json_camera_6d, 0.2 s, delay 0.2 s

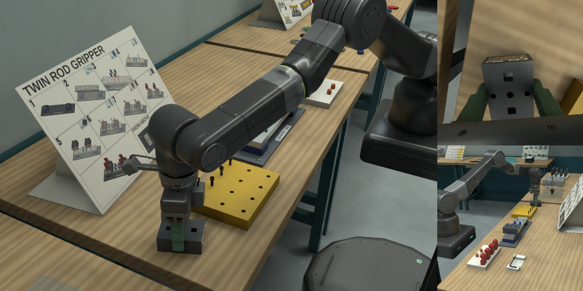R -72 166 841, -1 85 53, 9 -53 84, 58. Base. Camera 616, 1 -85 -53
{"arm": {"position": [-0.072, 0.166, 0.841], "rotation": [-0.996, -0.056, 0.066, 0.086, -0.530, 0.844], "gripper": 0.058}, "base": [0.000, 0.000, 0.000]}

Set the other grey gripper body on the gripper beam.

{"arm": {"position": [-0.071, 0.147, 0.831], "rotation": [-0.996, -0.056, 0.067, 0.086, -0.531, 0.843], "gripper": 0.048}, "base": [0.000, 0.000, 0.000]}
